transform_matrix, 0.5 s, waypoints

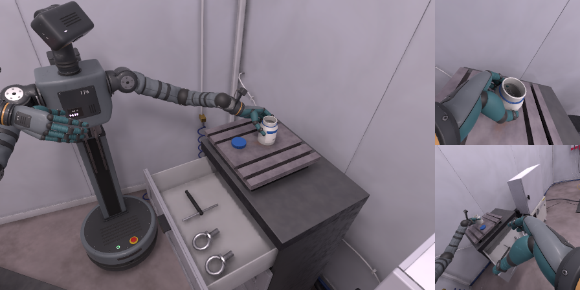R 358 -37 546, -31 80 -52, 92 38 4, 96, tips 15 -12 123, 21 106 124, 4 106 125, -13 107 122, -28 104 102. L 468 634 357, 78 23 -58, 29 -96 0, 62, tips 15 -9 125, 21 -86 125, 3 -87 125, -13 -86 122, -28 -82 109. Camera 1119 -20 1017, -64 41 -65, 50 86 4
right matrix: -0.230 0.923 -0.309 0.358 0.464 0.383 0.799 -0.037 0.855 0.041 -0.516 0.546; gripper: 0.096; thumb: 0.015 -0.012 0.123; index: 0.021 0.106 0.124; middle: 0.004 0.106 0.125; ring: -0.013 0.107 0.122; little: -0.028 0.104 0.102
left matrix: 0.555 0.287 0.781 0.468 0.166 -0.958 0.234 0.634 0.815 0.000 -0.580 0.357; gripper: 0.062; thumb: 0.015 -0.009 0.125; index: 0.021 -0.086 0.125; middle: 0.003 -0.087 0.125; ring: -0.013 -0.086 0.122; little: -0.028 -0.082 0.109

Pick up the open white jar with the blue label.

right matrix: -0.232 0.923 -0.309 0.358 0.462 0.384 0.799 -0.038 0.856 0.043 -0.515 0.546
left matrix: 0.549 0.281 0.787 0.466 0.159 -0.960 0.232 0.613 0.821 -0.002 -0.571 0.398; gripper: 0.048; thumb: 0.018 -0.050 0.115; index: 0.020 -0.061 0.122; middle: 0.004 -0.073 0.123; ring: -0.012 -0.080 0.122
